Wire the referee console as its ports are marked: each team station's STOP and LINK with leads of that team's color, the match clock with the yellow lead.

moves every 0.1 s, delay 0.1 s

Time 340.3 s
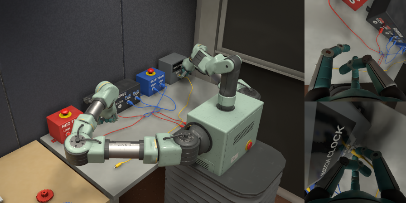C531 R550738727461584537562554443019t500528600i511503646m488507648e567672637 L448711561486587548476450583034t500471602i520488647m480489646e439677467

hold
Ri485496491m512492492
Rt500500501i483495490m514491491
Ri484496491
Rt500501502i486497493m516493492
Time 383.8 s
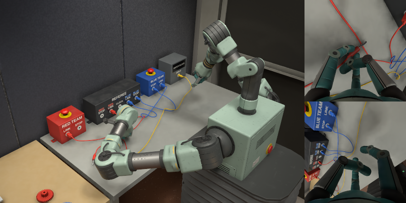C531 R560709649464586535563550441033t500528602i520511646m481512647e569614575 L463748579481585549469447579019t500472603i512497648m488497647e462706481

hold
hold
L502498496
L504497491
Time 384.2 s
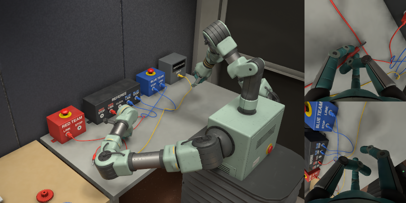C531 R560709649464586535563550441033t500528602i520511646m481512647e569614575 L463748578481585549469447579020t500472603i512497648m488496647e462706481

L507496485
L509496480
L510495478
L509492478
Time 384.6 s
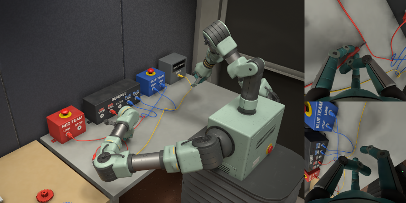C531 R560709649464586535563550441033t500528602i520511646m481512647e569614575 L465747573481585550469447579020t500472603i512497648m488496647e462706476

L508486481
L506478486
L503467495499498500500
L499457504499496500500
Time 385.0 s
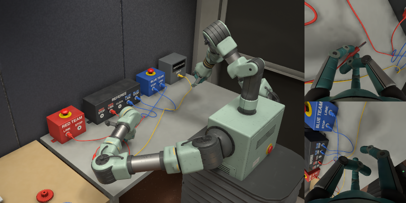C531 R560709649464586535563550441033t500528602i520511646m481512647e569614575 L467742569481585550469447579020t500472603i512497648m488496647e460702472

L493449516499492500500
L488447528499488500500
L481455541499482499500
L476468551498477499500
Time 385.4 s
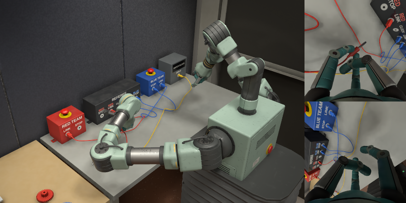C531 R560709649464586535563550441033t500528602i520511646m481512647e569614575 L463727575476585546461448576020t500472603i512497648m488496647e459691482

L472485559498474499500
L471500561498473500500
L474514552499478500500
L478524540500484501500
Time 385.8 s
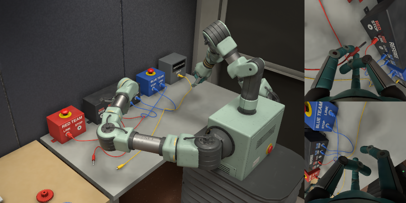C531 R560710649464586535563550441033t500528602i520511646m481512647e569614575 L454725593466587536441451564020t500472603i512497648m488496647e465686503

L482530526
L485532517
L488530511
L491523508
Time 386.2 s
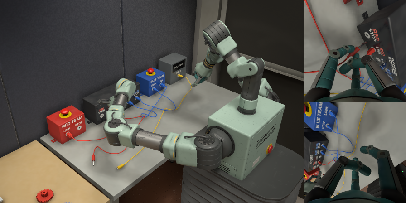C531 R560709649464586535563550441033t500528602i520511646m481512647e569614575 L449734600463587534437450559020t500472603i512497648m488496647e468692510

L495515505
L498507502500500500500
hold
hold
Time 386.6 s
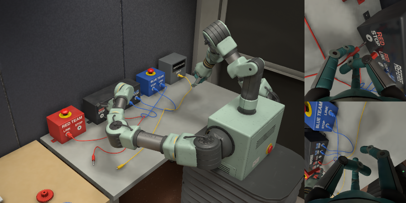C531 R560710649464586535563550441033t500528602i520511646m481512647e569614575 L447739602463587534437450559020t500472603i512497648m488496647e469694511

hold
hold
hold
hold
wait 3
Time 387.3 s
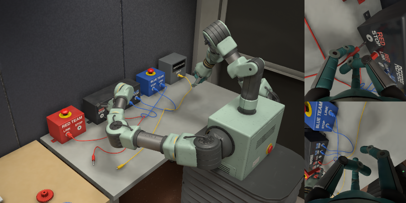C531 R560709649464586535563550441033t500528602i520511646m481512647e569614575 L447739602463587534437450559020t500472603i512497648m488496647e469694511

L499498501
L497498502
L495497504500499500500
L494497504
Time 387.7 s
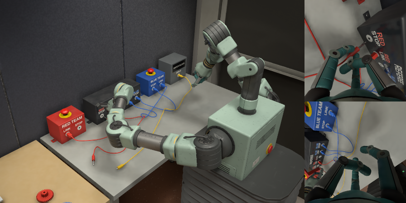C531 R560709649464586535563550441033t500528602i520511646m481512647e569614575 L447739602463587534437450559020t500472603i512497648m488496647e470694512

hold
hold
L499498500
L499498501
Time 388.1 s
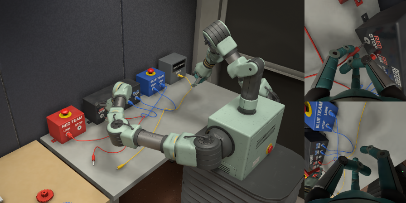C531 R560710649464586535563550441033t500528602i520511646m481512647e569614575 L445738603463587533436450559020t500472603i512497648m488496647e470694513

L497498502
L496498504
L495498504
L495499505
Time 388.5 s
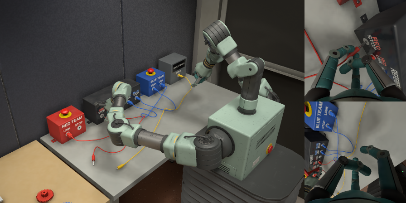C531 R560709649464586535563550441033t500528602i520511646m481512647e569614575 L444738604463587533436450559020t500472603i512497648m488496647e471693514

L495499505
L495499505
L495498505
L495498505
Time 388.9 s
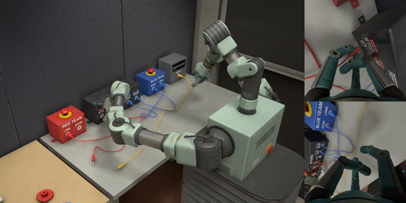C531 R560709649464586535563550441033t500528602i520511646m481512647e569614575 L442738606463587533436451559020t500472603i512496648m488495648e472693516

L495498505501500500500
L495499504
L496499503
hold
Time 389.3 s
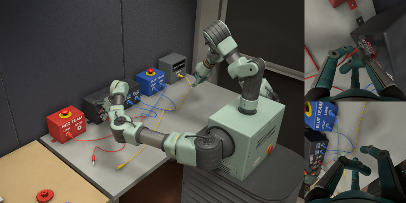C531 R560709649464586535563550441033t500528602i520511646m481512647e569614575 L441738607463587534436450559021t500472603i512493648m489493648e473693518

hold
hold
hold
hold
hold
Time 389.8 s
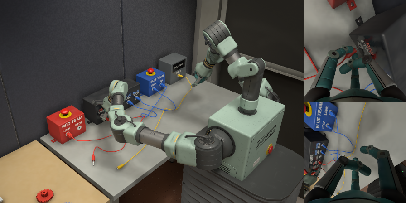C531 R560709649464586535563550441033t500528602i520511646m481512647e569614575 L441738607464587534436450559021t500472603i512493648m489493648e473693518

hold
hold
Lt500500498i487508492m513508492
Li485509491m515509491
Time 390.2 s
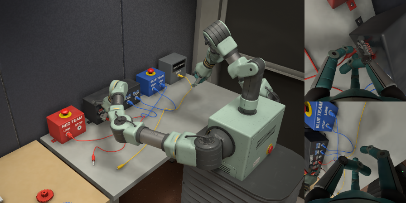C531 R560709649464586535563550441033t500528602i520511646m481512647e569614575 L441738607464587534436450559020t500472602i512493648m489493647e473693518

Lt500500499
Lt500500501i487504493m512505493
hold
hold
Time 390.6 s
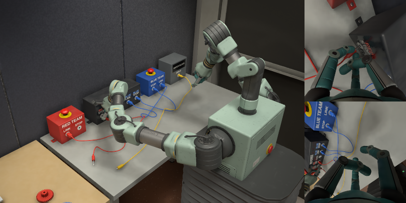C531 R560709649464586535563550441033t500528602i520511646m481512647e569614575 L441738607464587534436450558017t500472602i511497646m490496646e473693518

Li487503494m512504494
hold
hold
L498500501
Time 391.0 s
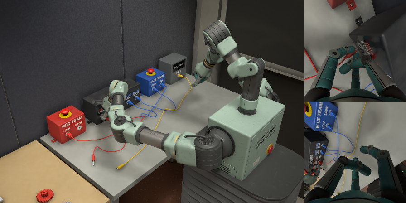C531 R560709649464586535563550441033t500528602i520511646m481512647e569614575 L441738607464587534436450558018t500472602i511497646m490496646e473693518

L496500503
L495500504
L494500505
hold
hold
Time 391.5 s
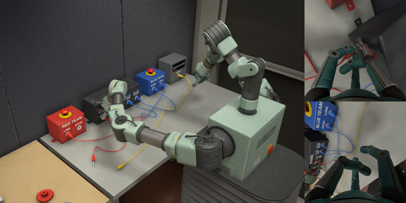C531 R560709649464586535563550441033t500528602i520511646m481512647e569614575 L440738608464587534436451559018t500472602i511496647m490496646e474693520

hold
hold
hold
hold
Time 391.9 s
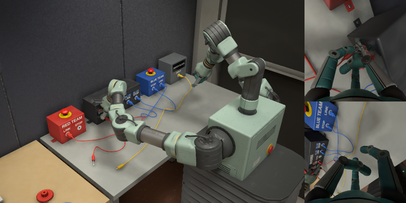C531 R560709649464586535563550441033t500528602i520511646m481512647e569614575 L439738609464587534436450559018t500472602i511495647m490496646e474693520

hold
Lt500500498
Lt500500499
hold
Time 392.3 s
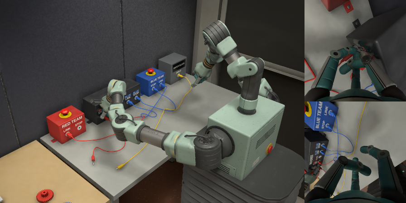C531 R560710649464587535563550441033t500528602i520511646m481512647e569614575 L438738609463587534436450558011t500472601i507499645m496501642e474693520

Lt500500501
Lt500500502
L500499501t500500501
hold
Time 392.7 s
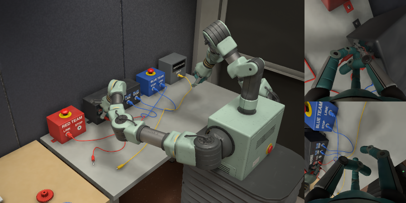C531 R560709649464586535563550441033t500528602i520511646m481512647e569614575 L439738609463587534436450558011t500472603i507499645m496502642e474693520

L499499502t500500498
L499499502t500500498
hold
L500499501
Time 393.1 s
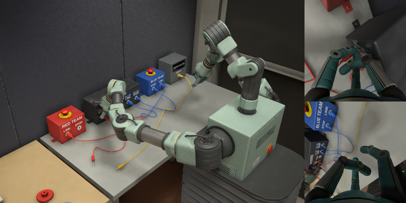C531 R560709649464586535563550441033t500528602i520511646m481512647e569614575 L438738610463587534436450558011t500472600i507498645m496502642e475692521

hold
Lt500500501
Lt500501499
Lt500503498
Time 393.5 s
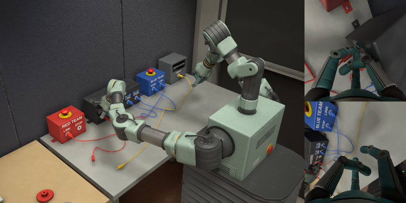C531 R560709649464586535563550441033t500528602i520511646m481512647e569614575 L438738610463587534436450558011t500471600i507498645m497501642e475692521

Lt500504499
Lt500505500
Lt500505501
Lt500505502
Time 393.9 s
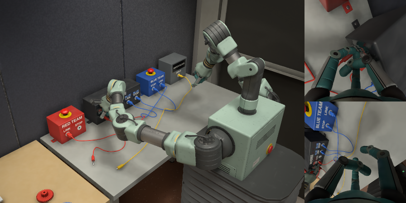C531 R560709649464586535563550441033t500528602i520511646m481512647e569614575 L438738610463586534436450558009t500475596i507498645m497502642e475693521

Lt500505501
L501498500t500504500
L503498498t500503501
L505498495t500501503
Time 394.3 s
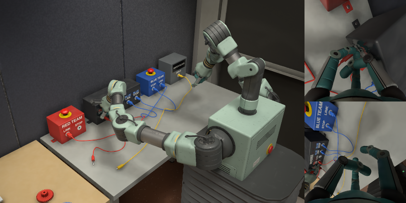C531 R560709649464586535563550441033t500528602i520511646m481512647e569614575 L438738609463586535436449558007t500477593i508499645m497502642e475693520

L507498493t500498506
L509498491t500495507i490501495
L511498490t500494506
L511497490500500500500t500496504
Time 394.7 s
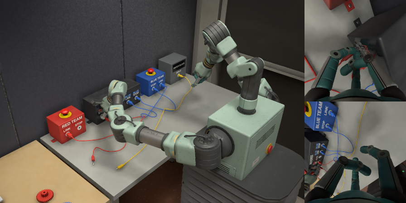C531 R560710649464587535563550441033t500528602i520511646m481512647e569614575 L440738608463586534436450558010t500473601i507498645m496502642e473693518

hold
Lt500500499
L502499498t500501498
hold
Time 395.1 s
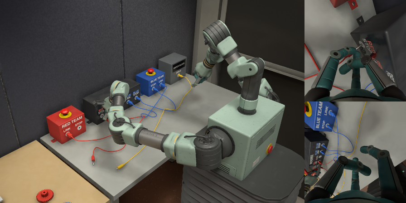C531 R560709649464586535563550441033t500528602i520511646m481512647e569614575 L442738606463586534436450558011t500472601i507498645m496502642e472693516

hold
hold
Lt500500501
Lt500499501
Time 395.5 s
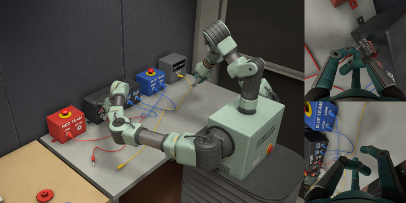C531 R560709649464586535563550441033t500528602i520511646m481512647e569614575 L442738606463586534436450558010t500472600i507498645m496502642e472694516

Lt500499502i508493501m491491503
Lm492491502
Li509494501m491492503
Lt500501498i509495501m490492502
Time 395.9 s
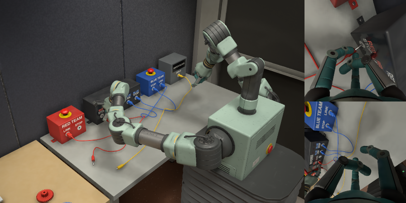C531 R560709649464586535563550441033t500528602i520511646m481512647e569614575 L442738606463586534436450558021t500471602i514492646m490495644e472693516

Lm489491502
Lm489493502
Lm495498501
Lm499501500
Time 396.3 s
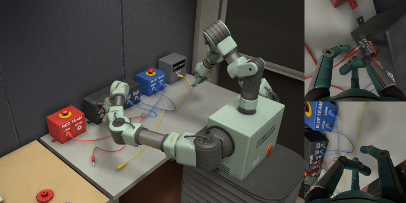C531 R560709649464586535563550441033t500528602i520511646m481512647e569614575 L442738606463586534436450558034t500472600i519489646m478487647e472694516

Lt500500501m502502500
Lt500499501
Lt500499502
hold
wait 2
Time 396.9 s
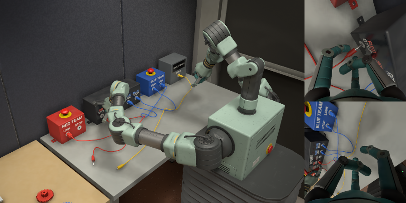C531 R560709649464586535563550441033t500528602i520511646m481512647e569614575 L442738606463586534436450558034t500471602i520489646m480489647e472694516

L502502499504499504500
L503505498507498508500
L504509498510497512500
L503508497511497513500
L503506498
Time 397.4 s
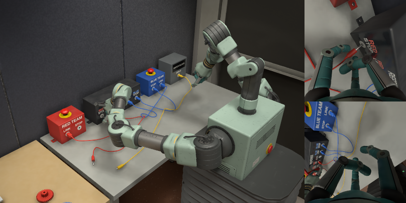C531 R560709649464586535563550441033t500528602i520511646m481512647e569614575 L442740606456581539439441553033t500471602i520489646m480489647e470698512

hold
L502500499
L502499499501500501500
hold
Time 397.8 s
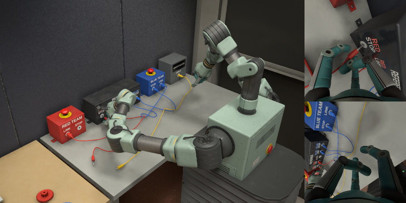C531 R560709649464586535563550441033t500528602i520511646m481512647e569614575 L442741606450576542442435549034t500471602i520489646m480489647e470700510

hold
hold
hold
hold
hold
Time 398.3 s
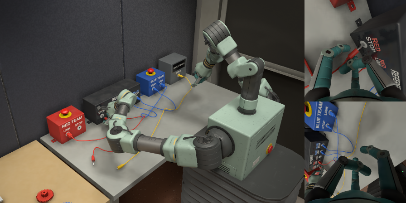C531 R560710649464586535563550441033t500528602i520511646m481512647e569614575 L443741606450575543443434549034t500471602i520489646m480489647e470700510

L500499499
hold
hold
hold
L501498499
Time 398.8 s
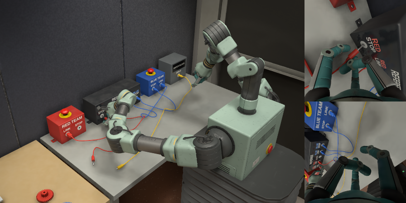C531 R560709649464586535563550441033t500528602i520511646m481512647e569614575 L442741606450575543443434549034t500471602i520489646m480489647e470700510

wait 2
Li490506499m511506498
hold
Li489506498m511506498
Li488507496m512507496
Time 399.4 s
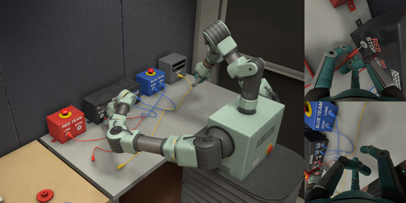C531 R560709649464586535563550441033t500528602i520511646m481512647e569614575 L442741606450575543443434549023t500471602i513493646m487493646e470700510

Li486507494m513507495
Li487505495
Lm512504495
hold
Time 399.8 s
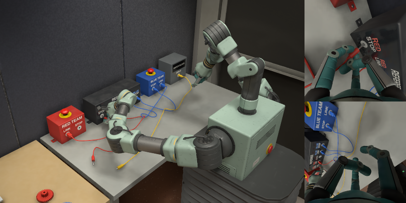C531 R560709649464586535563550441033t500528602i520511646m481512647e569614575 L443741606450575543443434549021t500471602i513496647m488496647e470700510

Lt500500499
hold
hold
hold
L499496500497501497500
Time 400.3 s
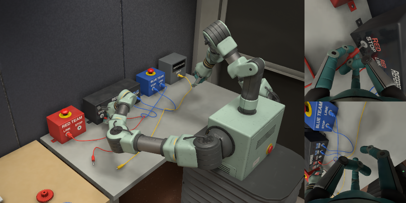C531 R560709649464586535563550441033t500528602i520511646m481512647e569614575 L443741606450575543443434549021t500471601i512496647m488496647e470700510

L499495499495502494500
L498492499492503492500
L498492499492504491500
L499493500494503493500
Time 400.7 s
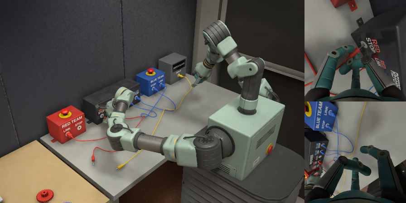C531 R560710649464586535563550441033t500528602i520511646m481512647e569614575 L442740606457581539440442554020t500472602i512496647m488496647e470697512

hold
L500497500
L499498501
L497498502
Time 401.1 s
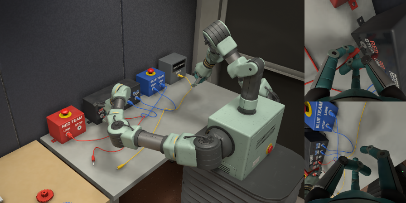C531 R560709649464586535563550441033t500528602i520511646m481512647e569614575 L442739606460584537438446557021t500471601i512496647m488496647e471695514

L496498504500500500500
L495498505
L494498505
L494499505
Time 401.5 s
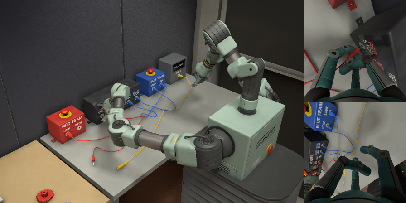C531 R560709649464586535563550441033t500528602i520511646m481512647e569614575 L441739607461584537438446557021t500471601i512495647m488495647e472695515

L495499503
L497498502
hold
hold
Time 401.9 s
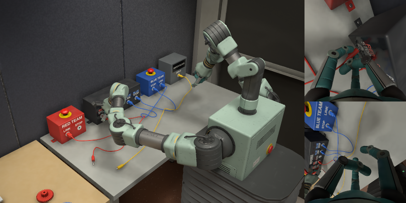C531 R560709649464586535563550441033t500528602i520511646m481512647e569614575 L440739608461584537438446557021t500471601i512494647m488494647e472695516

hold
hold
hold
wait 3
Lt500500501i509495500m491495500
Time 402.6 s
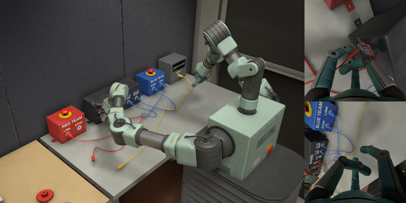C531 R560709649464586535563550441033t500528602i520511646m481512647e569614575 L440739608461584537438446557022t500471601i512494647m488494647e472695516

Li508496499m492496499
Lt500500499i508496499m492496499
Li506496500m494496500
Li502498501m498498501
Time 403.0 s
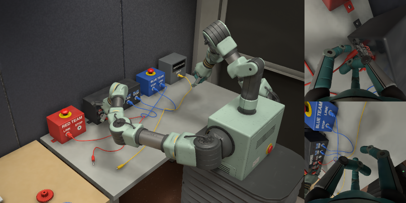C531 R560710649464587535563550441033t500528602i520511646m481512647e569614575 L439739608461584537438446557032t500471602i519490646m480490646e472695516

Li500499501m500499501
Lt500500501i499500500m502500500
hold
hold
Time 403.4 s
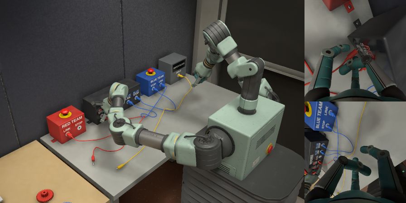C531 R560709649464586535563550441033t500528602i520511646m481512647e569614575 L439739608460584537438446557034t500471601i520489647m480489647e472695516

L503498498t500500501
L504498496499500499500
L507498493
L508497491498500498500
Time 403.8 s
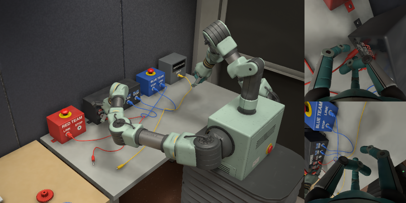C531 R560710649464586535563550441033t500528602i520511646m481512647e569614575 L440739607461585536438447557034t500471602i520489647m480489647e472695516

L510497490498501498500
L510497489498501498500
L509498490
L508498492499500499500
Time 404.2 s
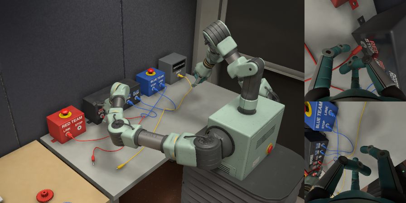C531 R560709649464586535563550441033t500528602i520511646m481512647e569614575 L443739604463586535438449559034t500471603i520489647m480489647e471694514

L506498495499500499500
hold
hold
hold
